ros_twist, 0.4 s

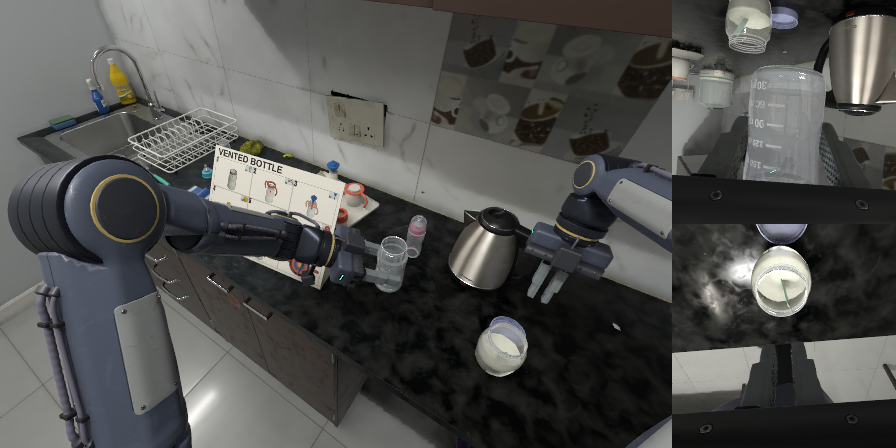R 441 -320 243, -27 13 -96, -46 -89 0, 12. L 471 -49 240, 11 -92 -37, 99 12 0, 56. Base. Head 7 43. Camera 55 9 737, 72 9 -68, 12 -99 0

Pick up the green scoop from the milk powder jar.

right_twist: {linear: {x: -0.014, y: 0.015, z: -0.116}, angular: {x: 0.05, y: 0.14, z: 0.64}}
right_gripper: {position: 0.012}
left_twist: {linear: {x: 0.000, y: 0.000, z: 0.000}, angular: {x: 0.00, y: 0.00, z: 0.00}}
left_gripper: {position: 0.046}
cmd_vel: {linear: {x: 0.000, y: 0.000}, angular: {z: 0.000}}
head: {pan: 0.00, tilt: 0.00}
